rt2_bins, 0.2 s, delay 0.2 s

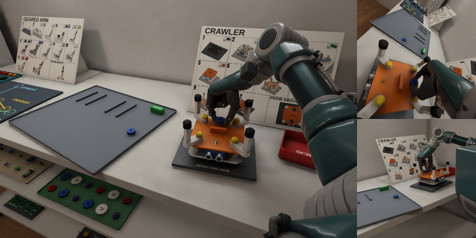R 593 17 83, 0 0 -100, -8 100 0, 11, tips 16 29 124, 15 64 125, 7 45 63, -10 43 56, -22 42 51. Camera 171 -230 377, 62 59 -53, 68 -73 -1

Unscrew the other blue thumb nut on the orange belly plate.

0 128 128 129 128 128 57 220 128 126 128 128 130 128 128 128 128 128 128 128 128 128 128
